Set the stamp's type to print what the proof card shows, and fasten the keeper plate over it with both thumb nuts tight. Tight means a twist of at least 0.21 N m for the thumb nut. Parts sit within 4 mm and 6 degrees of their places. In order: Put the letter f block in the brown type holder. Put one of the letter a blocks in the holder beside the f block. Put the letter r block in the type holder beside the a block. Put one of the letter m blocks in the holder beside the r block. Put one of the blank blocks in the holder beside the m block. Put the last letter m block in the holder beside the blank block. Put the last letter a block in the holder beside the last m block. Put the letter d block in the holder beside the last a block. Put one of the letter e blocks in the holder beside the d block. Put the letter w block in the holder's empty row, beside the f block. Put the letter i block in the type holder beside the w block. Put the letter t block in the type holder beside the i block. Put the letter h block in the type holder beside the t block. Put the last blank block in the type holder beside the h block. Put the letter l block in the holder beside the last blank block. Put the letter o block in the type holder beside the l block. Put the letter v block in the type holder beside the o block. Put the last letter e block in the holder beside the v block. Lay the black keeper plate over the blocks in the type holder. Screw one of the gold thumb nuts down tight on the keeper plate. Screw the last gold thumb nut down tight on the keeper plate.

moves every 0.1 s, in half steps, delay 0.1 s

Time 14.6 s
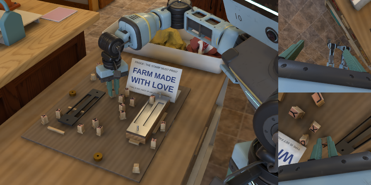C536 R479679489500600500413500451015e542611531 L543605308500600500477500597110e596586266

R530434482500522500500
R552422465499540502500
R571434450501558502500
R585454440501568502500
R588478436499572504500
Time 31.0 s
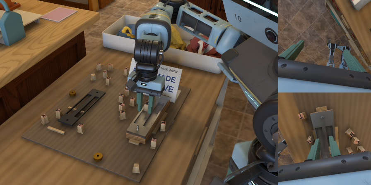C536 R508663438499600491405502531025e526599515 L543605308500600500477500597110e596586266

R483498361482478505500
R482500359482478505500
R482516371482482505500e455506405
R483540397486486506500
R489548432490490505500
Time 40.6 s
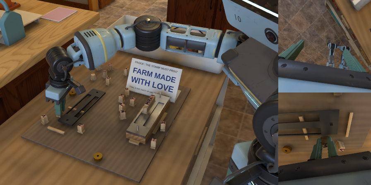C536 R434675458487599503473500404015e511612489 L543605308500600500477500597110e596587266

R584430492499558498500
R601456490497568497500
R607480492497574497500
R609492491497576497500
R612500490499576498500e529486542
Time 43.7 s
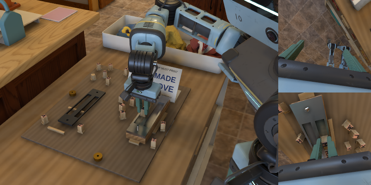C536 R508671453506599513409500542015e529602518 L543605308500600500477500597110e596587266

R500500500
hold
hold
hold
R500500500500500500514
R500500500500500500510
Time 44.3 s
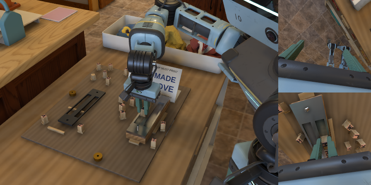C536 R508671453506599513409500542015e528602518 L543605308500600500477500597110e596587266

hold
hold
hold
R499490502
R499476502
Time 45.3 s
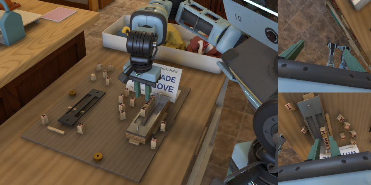C536 R506649457505599512415498552025e536596523 L543605308500600500477500597110e596586266

R474404624499578510500e561526556
R470438635499586510500e561540554
R467476638500590508500e555548546
R467510638498590508500e555546539
R468532636498590508500
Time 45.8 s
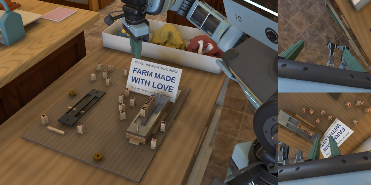C536 R499632491503600506474495596025e552606537 L543605308500600500477500597110e596587266

R470562637498590506500
R468590636498588506500
R470606622499578504500
R476608601499562504500
R483606564499540502500
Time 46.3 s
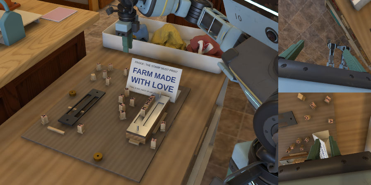C536 R491652525501600500549499587025e564615543 L543605308500600500477500597110e596586266

R491600529501518502500
R498578508
R502550501
R501524498
R501508498500500500500
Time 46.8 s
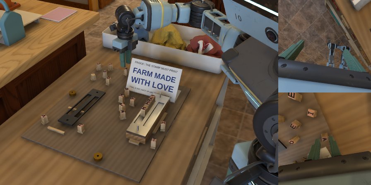C536 R489672531500600500560500580025e566616543 L543605308500600500477500597110e596586266

R500502500
hold
hold
R500508500500502500500
R501520498500504500500
R501526498
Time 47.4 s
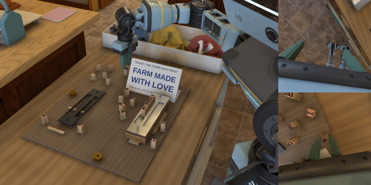C536 R489674531500600500561500579025e566617543 L543605308500600500477500597110e596586266

R501526498
R500518500
R500510500500500500485
hold
hold
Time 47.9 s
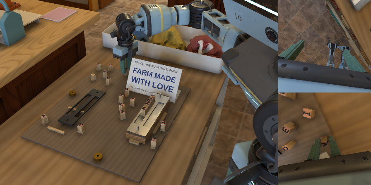C536 R490679531500600500561500579018e565617543 L543605308500600500477500597110e596586266

R500500500
hold
R500490500500500500494
R500474500
R500440500
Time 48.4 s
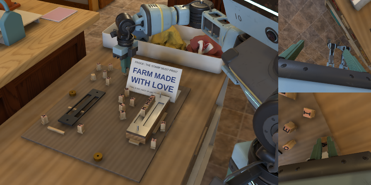C536 R490677531500600500561500579015e566617543 L543605308500600500477500597110e596586266

R499408498
R497392495500498500500
R499390489500494500500
R507392462500476500500
R517396428502454501500
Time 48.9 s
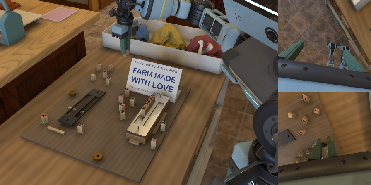C536 R490648527499600500555501584015e563614542 L543605308500600500477500597110e596586266

R523424396502436501500
R523458375502424501500
R525486368502420499500e465480483 Le500500500
R527498366502418499500
R527500366502418501500
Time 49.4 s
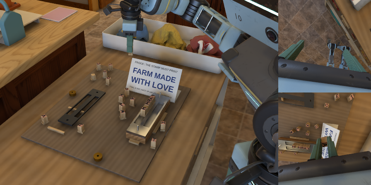C536 R496637495497600502489498599015e554609539 L543605308500600500477500597110e596586266

R525502368502418501500
R522500369502416501500
R523500373502418501500e434470449
R525504376502422499500e435468445
R524508384502428499500
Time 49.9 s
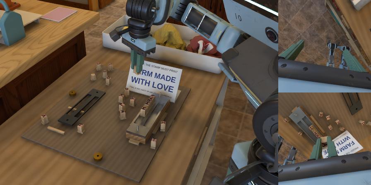C536 R502636464495600503428494570015e541604530 L543605308500600500477500597110e596586266

R518530418502448501500
R509556455500472500500
R503580482500488500500
R500592494
R501596496e500532506
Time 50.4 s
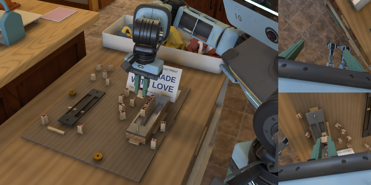C536 R505650448494600503409493542015e530604520 L543605308500600500477500597110e596586266

R499594498e500530506
R498572499
R498544499
R500518500
R502506501
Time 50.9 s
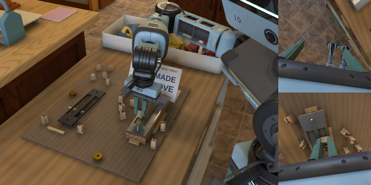C536 R505669448494600503409493542015e529612520 L543605308500600500477500597110e596587266

R500500500
hold
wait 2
R501504502
R505506504
R510506503
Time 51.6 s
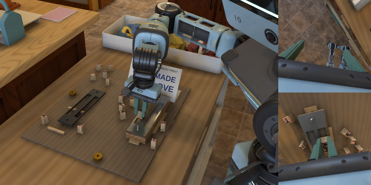C536 R505670448494600503409493542015e529612520 L543605308500600500477500597110e596587266

R510504501499500498500
R505506504497500495500
R503510505497500491500
R502512507497500491500
R502512507498500491500
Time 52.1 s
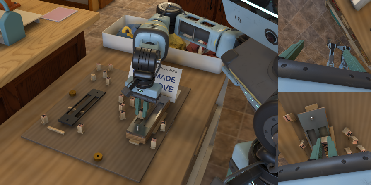C536 R506670449497600501409497542015e530613522 L543605308500600500477500597110e596587266

hold
hold
hold
R501500498500500500514
R501500498500500500510
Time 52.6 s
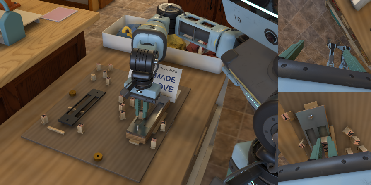C536 R506672449500600500409500542023e531613522 L543605308500600500477500597110e596587266

R500500500
hold
R500494500
R500480500
R500466500
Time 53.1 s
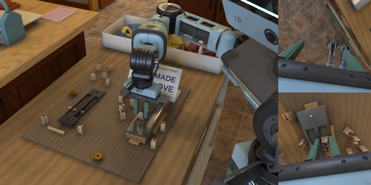C536 R506670449500600500409500542025e531613522 L543605308500600500477500597110e596587266

R501456502
R499462510500486500500
R493482523500464500500e516490515
R488496540500442500500
R485500552500424500500
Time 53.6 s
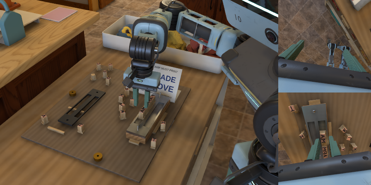C536 R505662454500600500402500518025e535610525 L543605308500600500477500597110e596586266

R482502559501412498500
R480500561500408500500
R480500561500408500500
R479500563500408500500e534500525
R480498561500408500500
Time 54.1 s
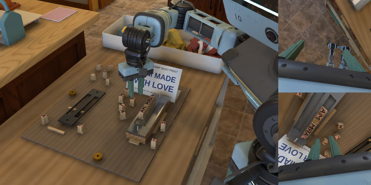C536 R500663471500600500421500438025e545613533 L543605308500600500477500597110e596587266

R480498559500408500500
R482500559502408501500
R482510559502408501500
R482532559500408500500
R482544553500418500500
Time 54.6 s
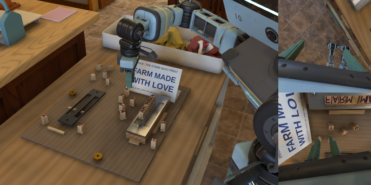C536 R495664486500600500487500401025e551614537 L543605308500600500477500597110e596587266

R488540534500446500500
R495528517500472500500
R498514506501488502500
R499504502
R500500500500500500500
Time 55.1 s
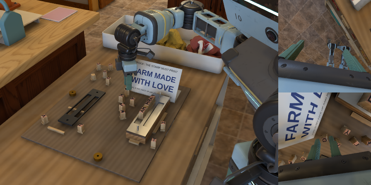C536 R493672492500600500523500403025e554616539 L543605308500600500477500597110e596587266

hold
hold
R499510502
R499522504500502500500
R498528501
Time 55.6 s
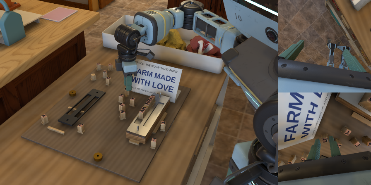C536 R493674493500600500523500403025e555616539 L543605308500600500477500597110e596586266

R498528499
R501520498
R501510498500500500485
hold
hold
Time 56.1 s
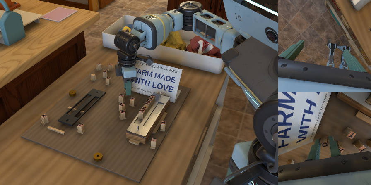C536 R493679492500600500522500402017e554617539 L543605308500600500477500597110e596586266

hold
R500498500
R500486500500502500494
R501468496500506500500
R507434477500528500500
R509408457499552502500e481478492
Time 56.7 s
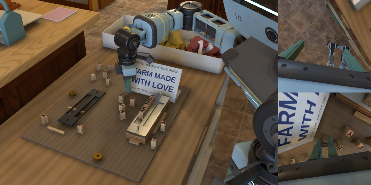C536 R493674492500600500518500402015e554616539 L543605308500600500477500597110e596587266

R513418443501572502500e472478488
R514444438502582501500e463480483
R516468434500586500500
R514484431497588503500
R516498432497590503500
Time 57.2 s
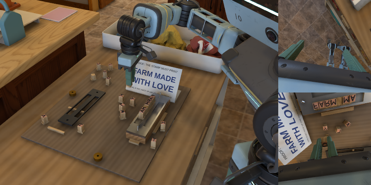C536 R497657475498600501449500414015e545611533 L543605308500600500477500597110e596586266

R516502432497590503500
R514500431497590503500e457488468
R514498433497590503500e458484465
R513498435497590503500e459486463
R513502437497588503500e459490463
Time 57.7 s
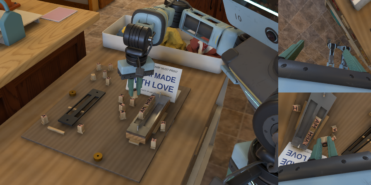C536 R501657457496600502402496482015e534608524 L543605308500600500477500597110e596586266

R513502437497586503500e460490459
R512502447497572503500e469490464
R508504467498544501500
R504518487499520502500
R502544499
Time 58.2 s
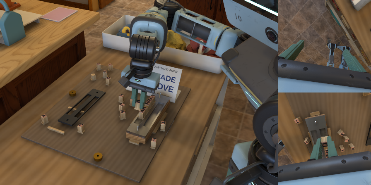C536 R503658444495600503409494541015e526607516 L543605308500600500477500597110e596587266

R500558500
R500550500
R500530500
R500512500
hold
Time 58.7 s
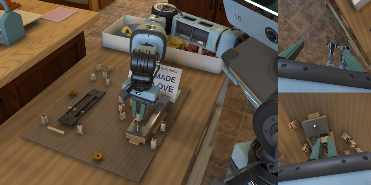C536 R503669443494600503409494542015e526612517 L543605308500600500477500597110e596587266

hold
R500504506
R503508509
R507508506
R508504502499500498500
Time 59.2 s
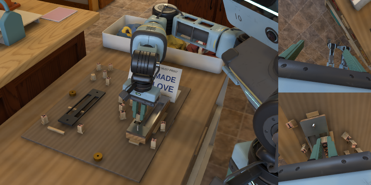C536 R504670445494600503409494542015e527612518 L543605308500600500477500597110e596587266

R505506504497500495500
R504508507497500491500
R502508507497500491500
R501506504
R499502502499500498500
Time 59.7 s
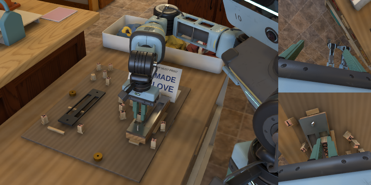C536 R505672446499600500409499542015e528613519 L543605308500600500477500597110e596587266

hold
hold
R499502502502500501514
R500502500502500501510
R500500500500500500500
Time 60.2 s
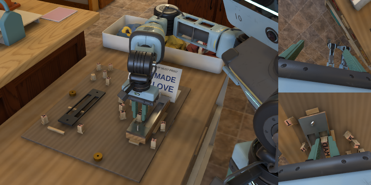C536 R505672446500600500409500542028e528613519 L543605308500600500477500597110e596587266

hold
R500498500
R499486498
R499472498
R500462500
